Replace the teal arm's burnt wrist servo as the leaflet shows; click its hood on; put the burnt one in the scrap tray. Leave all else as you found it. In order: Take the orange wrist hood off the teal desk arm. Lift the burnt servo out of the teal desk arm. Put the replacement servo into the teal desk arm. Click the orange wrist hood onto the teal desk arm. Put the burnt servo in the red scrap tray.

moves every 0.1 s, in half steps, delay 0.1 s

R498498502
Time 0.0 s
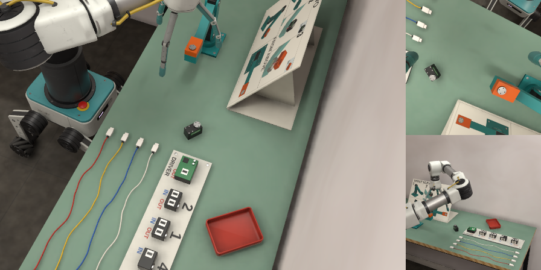C559 R501715446500600500543500590175t500404700i583548700m417548700e431650392

R502504510t500506500i495497500m505497500
R508512521500498500500t500512500i490494500m510494500
R514520532500496500500t500512500i490494500m510494500
R518526539500494500500t500511500i491495500m509495500
R518528541500494500500t500511500i490495500m510495500
R516528542500494500500t500511500i491495500m509495500
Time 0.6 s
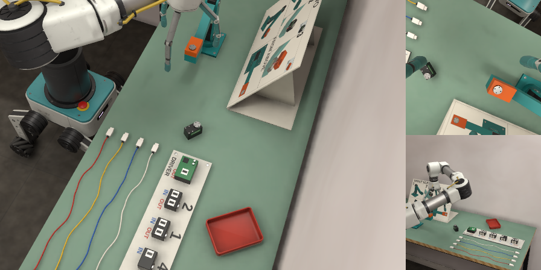C559 R503719450500600500541500591147t500421700i569540700m431540700e436651394

R516528542t500511500i491495500m509495500
R516528542500494498500t500511500i491494500m509494500
R516528542t500511500i491494500m509494500
R518528541500494498500t500511500i490494500m510494500
R518528541500494500500t500511500i490495500m510495500
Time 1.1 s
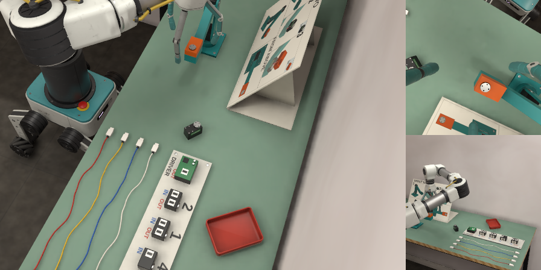C559 R507725458500600500537500593110t500440700i554531700m446531700e442653398

R518528541500494500500t500511500i490495500m510495500
R515522534t500512500i490494500m510494500
R509512523t500505500i490494500m510494500
R502504512t500505500i496497500m504497500
Rt500501500
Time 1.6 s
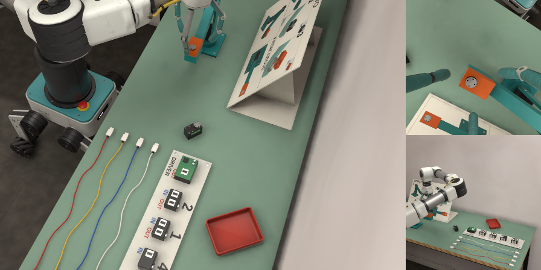C559 R510729464500600500535500594076t500455700i538522700m462522700e447655402

Rt500511498i489494498m511494498
Rt500502500i498499500m502499500
Rt500508499i489494498m511494498
Rt500496501i504502501m496502501
hold
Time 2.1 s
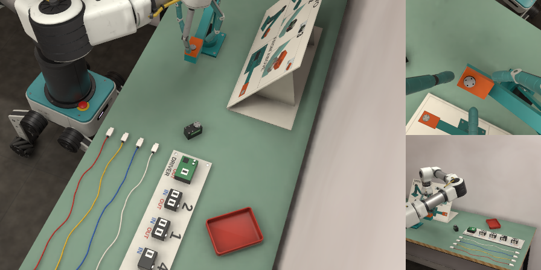C559 R510730464500600500535500594057t500464699i530517698m470517698e447655402

R497496505i506504501
hold
hold
hold
Rt500501500i500499500m501500500
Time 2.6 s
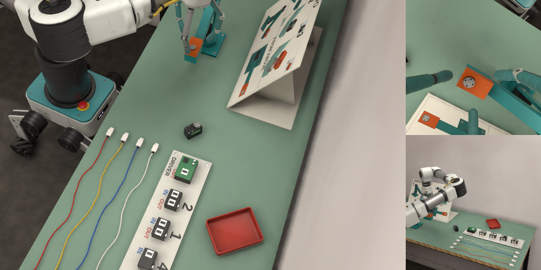C559 R510729464500600500535500594069t500459700i536521700m465520700e447655402

R498506502t500505500i496497500m505497500
R498514502
R498526502t500505500i495498500m505497500
R500532502t500505500i495498500m505497500
R500530502t500506500i495497500m505497500
R500526502t500506500i495497500m505497500
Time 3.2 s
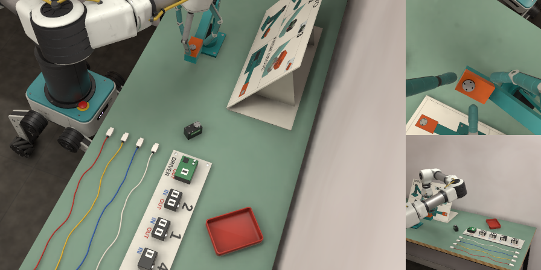C559 R510734464500600500535500594051t500468700i528517700m473516700e447657401

Rt500506500i495497500m505497500
Rt500506500i495497500m505497500
Rt500501500i495497500m505497500
Ri495497500m501500500
R499500504i495497499
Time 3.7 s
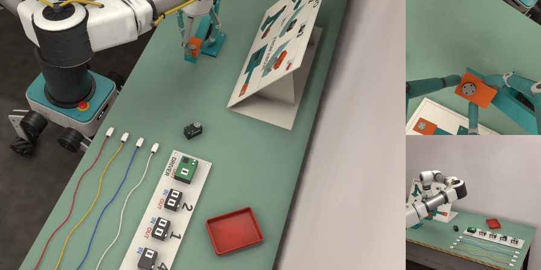C559 R510736464500600500535500594040t500472700i521512700m477513700e447658401

Rt500509498i492496498m510495497
Rt500520494i480489492m524486491
Rt500524492i474485489m530483488
R499496504t500526492i470484488m532482487
R499492504t500528491i467482486m535480485
R499486504t500530489i464480483m539479482
R499482504
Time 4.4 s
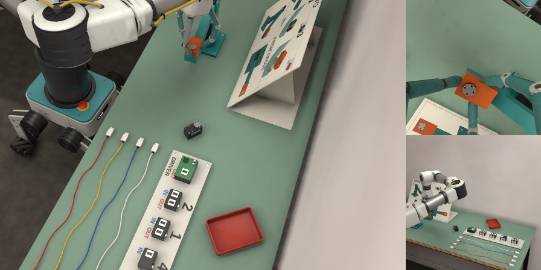C559 R510736464500600500535500594034t500475699i520511699m479511699e447658401

R499476506
R499474506t500527491i463484484m539483483
R502474508i462487484m540486483
R502470508
R500460508t500524492i461488483
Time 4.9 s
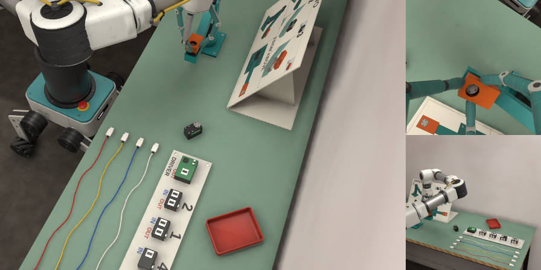C559 R510732464500600500535500594029t500481697i520507698m479508699e447656401

R499456506m541485482
R498466502t500518494i464488485m537487485
Rt500511497i471492489m530492489
Ri470492489m531491489
Ri469492489m533490488
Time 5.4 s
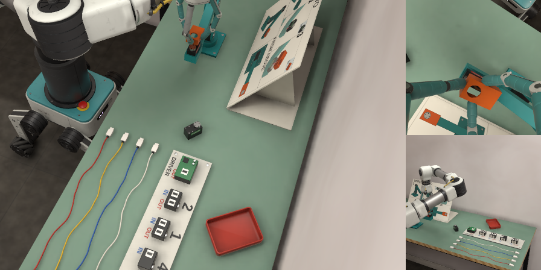C559 R510727464500600500535500594029t500482697i520510698m479510699e447654402

hold
hold
R476506505502500498500t500508498i472494491m529493490
R451518508504500497500t500506499i473495491m528494491e466504470
R418534510507500497500t500505499i473496491m527494491e448518453
R398548512511500496500t500504500m528494491e436526445
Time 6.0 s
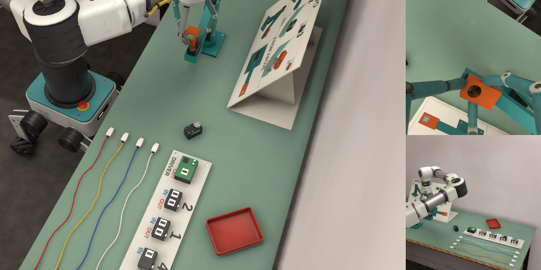C559 R504729465502600502535498594030t500482697i520510699m479511699e443655398

R394568512511500494500i472495491e431542440
R398584512511500494500t500503500e437550447
R414600511509500496500i473495491m528495491
R432612509508500498500t500503499
R455614509506500499500
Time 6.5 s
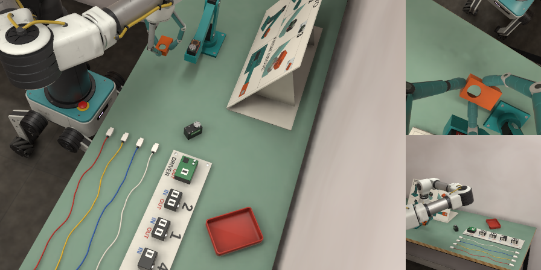C559 R486746467505599509535490593030t500481698i520510699m479511699e432664389

R473610507
R485588505t500502499i474495491
R493564503
R496542503
R498528502i473495491
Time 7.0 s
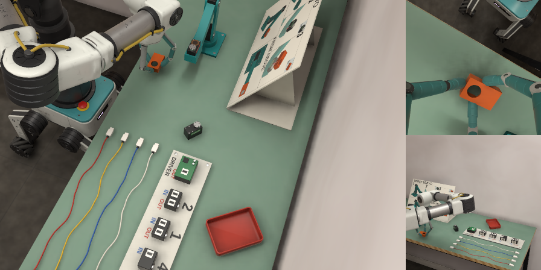C559 R483763468505599510534488593031t500481698i520510699m479511699e431673388

R500516502
hold
hold
hold
R498498502t500502500i481495494m520494494
